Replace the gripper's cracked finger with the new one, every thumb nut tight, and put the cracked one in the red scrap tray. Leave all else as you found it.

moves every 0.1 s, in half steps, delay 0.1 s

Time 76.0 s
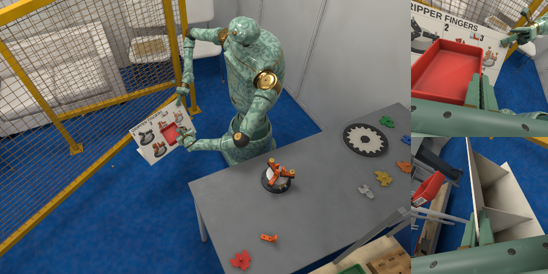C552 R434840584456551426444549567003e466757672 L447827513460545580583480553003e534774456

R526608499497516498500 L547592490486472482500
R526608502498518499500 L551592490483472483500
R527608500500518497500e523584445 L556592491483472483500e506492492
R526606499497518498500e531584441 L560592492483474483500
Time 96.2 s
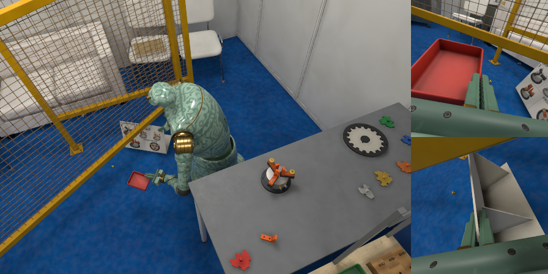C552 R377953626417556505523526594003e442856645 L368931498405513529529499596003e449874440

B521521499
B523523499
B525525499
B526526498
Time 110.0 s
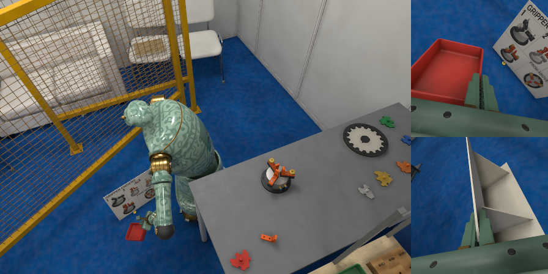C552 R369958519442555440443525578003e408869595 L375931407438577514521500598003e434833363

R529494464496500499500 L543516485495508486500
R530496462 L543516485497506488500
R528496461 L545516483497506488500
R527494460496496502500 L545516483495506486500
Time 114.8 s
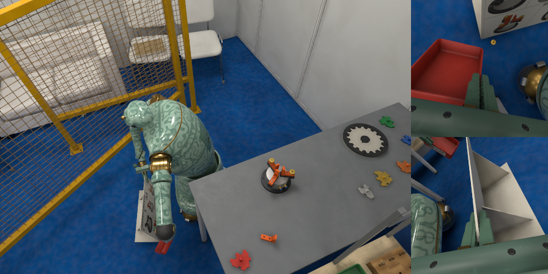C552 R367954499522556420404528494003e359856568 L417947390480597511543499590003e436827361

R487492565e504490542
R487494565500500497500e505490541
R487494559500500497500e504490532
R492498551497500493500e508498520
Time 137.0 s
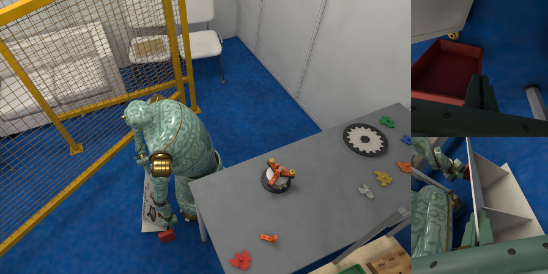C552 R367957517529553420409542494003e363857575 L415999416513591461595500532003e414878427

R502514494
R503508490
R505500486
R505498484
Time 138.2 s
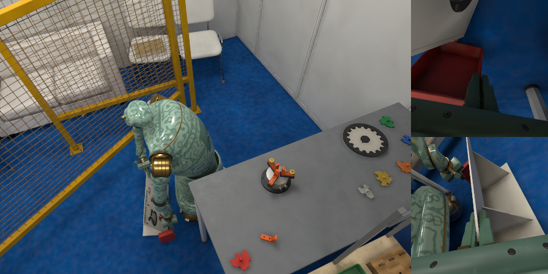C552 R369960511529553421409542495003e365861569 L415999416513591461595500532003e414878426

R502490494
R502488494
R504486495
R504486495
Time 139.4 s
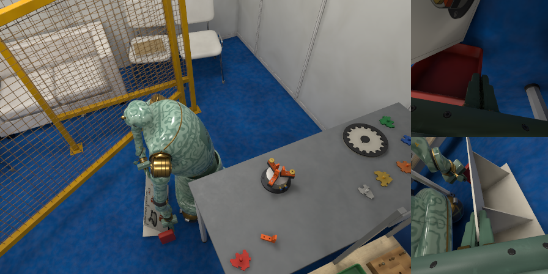C552 R370957508529554421409542494003e362858571 L416999415513591461595500532003e414878427

R506506492491502499500
hold
hold
R502496501498498499500
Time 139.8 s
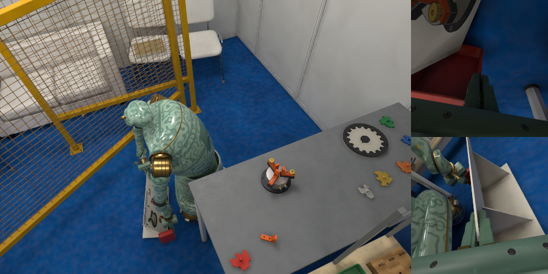C552 R370959507529550419409542494003e365861569 L416999416513591461595500532003e414878426

hold
hold
R500486500
R500478503
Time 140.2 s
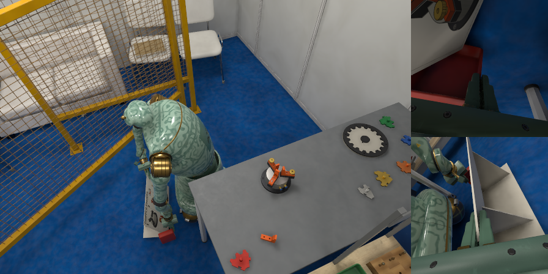C552 R371959507530551419410542493003e364861569 L416999416513591461595500532003e414878426

R497476510
R496480519
R490484527
R489488532500500500500
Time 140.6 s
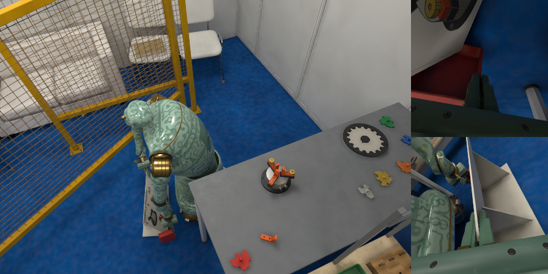C552 R370955509530551419410542493003e362858572 L416999416513591461595500532003e414878426

R489494532
R492498529
R497500518
hold
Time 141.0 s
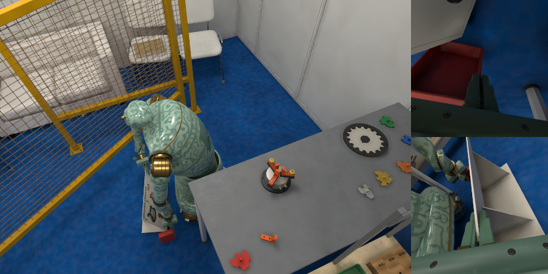C552 R368954516530551420410542493003e361856576 L416999416513591461595500532003e414878426

hold
hold
R501506498498500499500
R501516498
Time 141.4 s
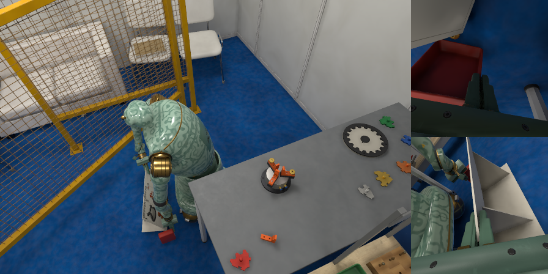C552 R367955517530552420409542494003e361856576 L416999416513591461595500532003e414878426

R502520494498500499500
R501518491
R504512488
R505504486
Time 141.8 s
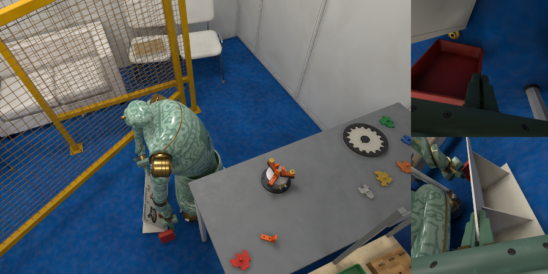C552 R367959515530553421410542494003e364859572 L416999416513591461595500532003e414878426

R506500485
R503496485497500500500
R505496486
R504494488
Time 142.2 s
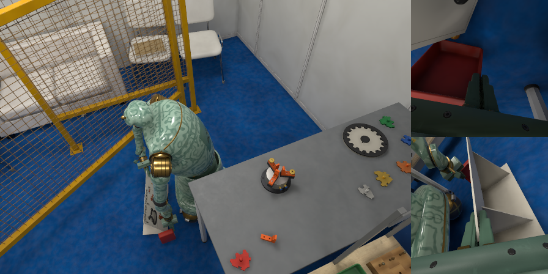C552 R368960513529553421409542494003e364861570 L416999416513591461595500532003e414878426

R505496489
R504494491
R503494492
R503494492
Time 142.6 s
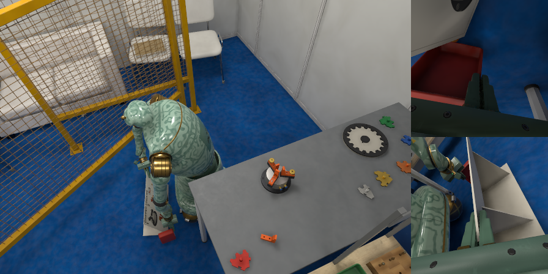C552 R369960510530553421409542494003e364861569 L416999416513591461595500532003e414878426

hold
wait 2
R501496498
R502496497
R504496495
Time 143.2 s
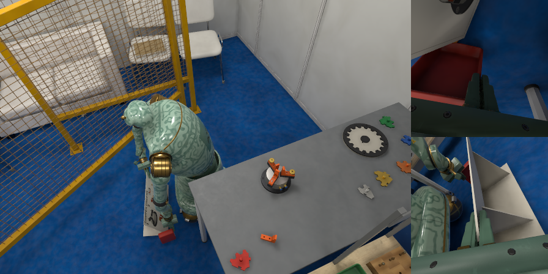C552 R369960510530553421409542494003e364860569 L416999416513591461595500532003e414878426

R502496494
hold
hold
hold
R504492495
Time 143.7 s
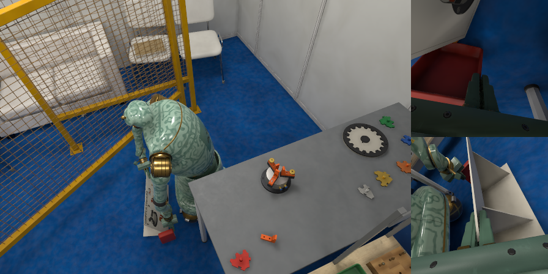C552 R369960509530554421409542494003e364860569 L416999416513591461595500532003e414878426

R504490495
R504488495
R504486495
R502484494
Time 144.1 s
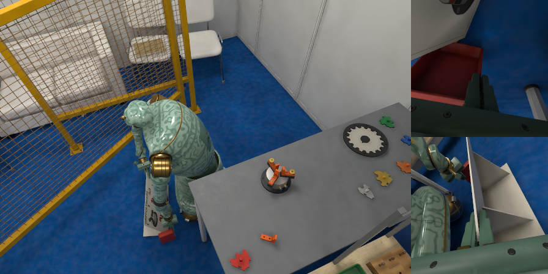C552 R370959509530555422409541495003e363859569 L416999416513591461595500532003e414878426

R502486494
R505486494
R505488494
hold
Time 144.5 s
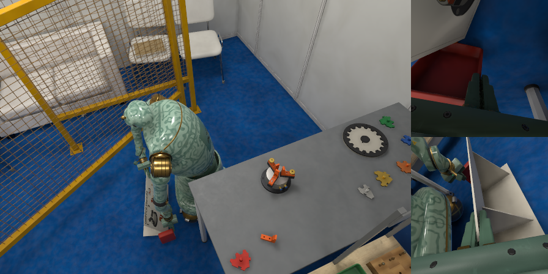C552 R370957508529555422409541495003e361858571 L416999416513591461595500532003e414878426

hold
hold
hold
R502492497
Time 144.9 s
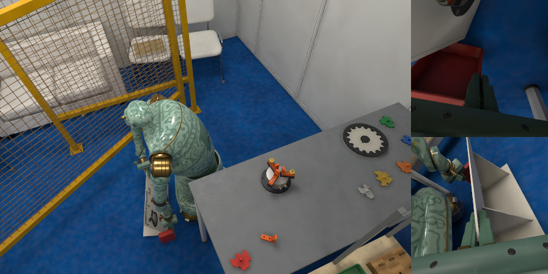C552 R370957508529555422409541495003e361857571 L416999416513591461595500532003e414878426

hold
R502490497
R504488495
R504488495
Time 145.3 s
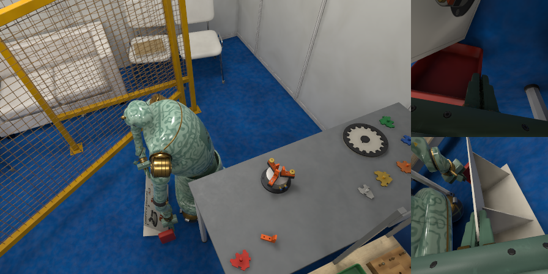C552 R370957508529555422409541495003e361857571 L416999416513591461595500532003e414878426

R502490494
R505490494
R505492494
R505496494
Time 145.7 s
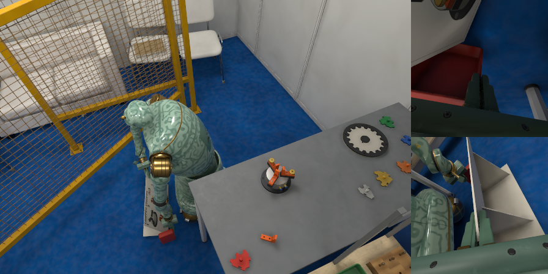C552 R370955507529555421409541495003e360856571 L416999416513591461595500532003e414878427

R504498495492500497500
hold
R500500500
hold
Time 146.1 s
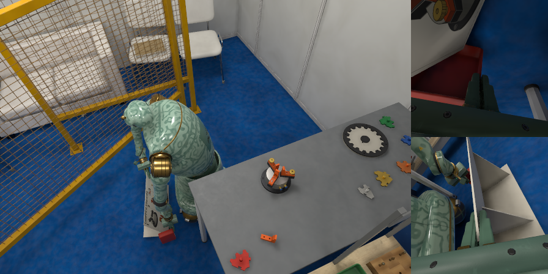C552 R371955507530553420410542494003e361857571 L416999416513591461595500532003e414878427

hold
R498500499
R496502499
R493504500
R493504500
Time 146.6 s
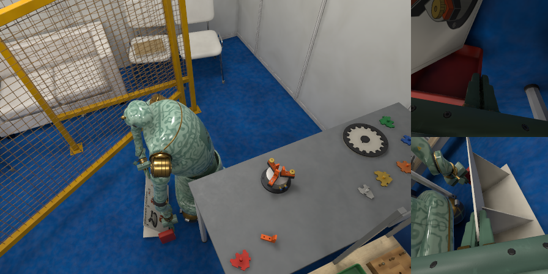C552 R370956507530552420410542494003e361858570 L416999416513591461595500532003e414878426

R493504500
R493502500496502499500
hold
R498498499497500500500
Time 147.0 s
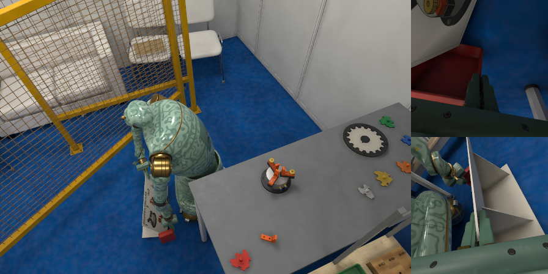C552 R368958507529552420410542494003e363859568 L416999416513591461595500532003e414878426

hold
R500496500
hold
R500490503
R498484506
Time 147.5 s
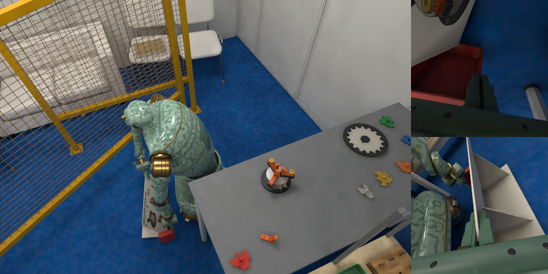C552 R368957506530552420410542494003e363859568 L416999416513591461595500532003e414878426

R495482516
R494484528
R491492536498500499500
R490498535
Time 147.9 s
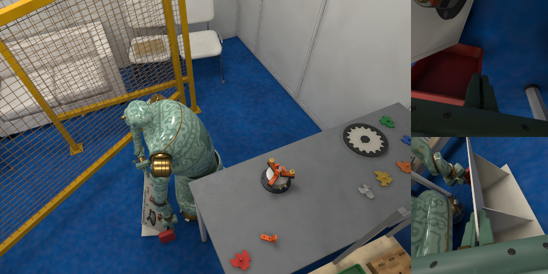C552 R367955510530552420410542494003e361857572 L416999416513591461595500532003e414878426

R495508524
R500516510500500500500
R503516500
R504512495497500500500
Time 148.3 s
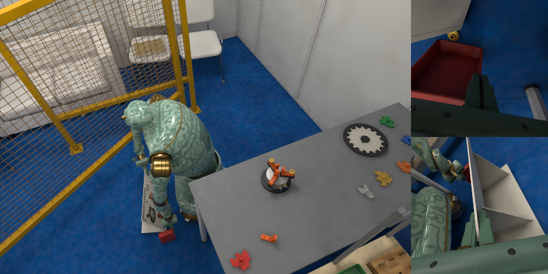C552 R366957515530553421410542494003e362858572 L416999416513591461595500532003e414878426

R504506491
R506500485
R506498482
R507496483
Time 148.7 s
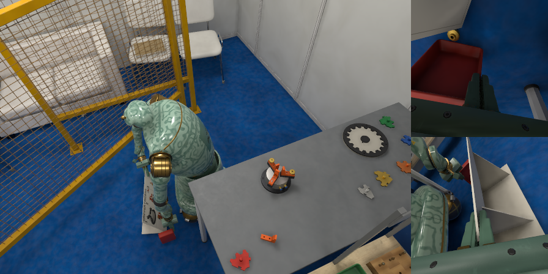C552 R366959513529554421409542495003e363860570 L416999416513591461595500532003e414878426

R506496485
R505496486
R503496490
R503496492
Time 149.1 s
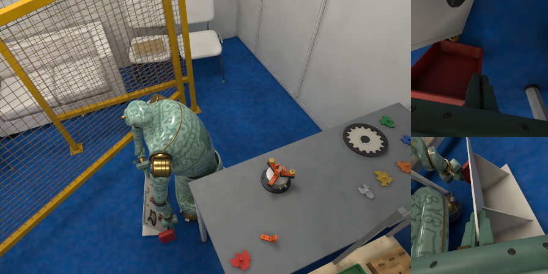C552 R367959510529554421409542495003e363860569 L416999416513591461595500532003e414878426

R505496494
R504496495
hold
hold
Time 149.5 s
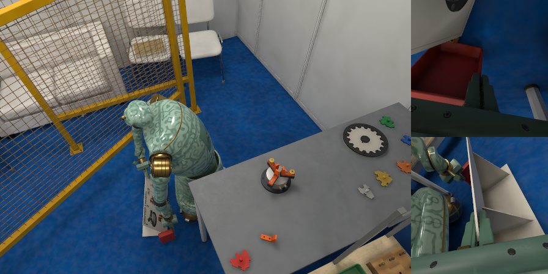C552 R368960509529554421409542495003e363860568 L416999416513591461595500532003e414878426

L500500497504502501500
L501498496508502503500
L500496493512502504500
L500494493514500505500
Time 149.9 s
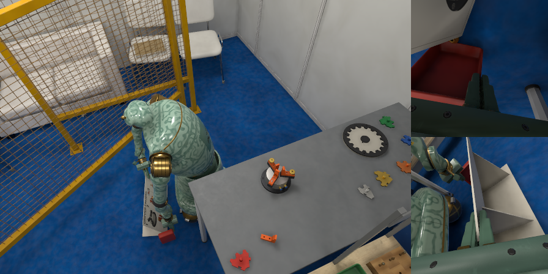C552 R367960509530554421409542494003e363860568 L416999415512592463595500531003e414878424

L501496491518500506500
L504496488518500506500
L503494485520502507500
L503494485520500507500
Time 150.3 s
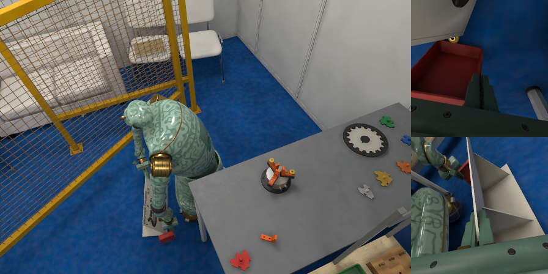C552 R367960509530554421409542494003e363860568 L417999413509596474595500531003e413876414

L504496488518500506500
L504498491515500503500
L502498494
L501498498503502502500
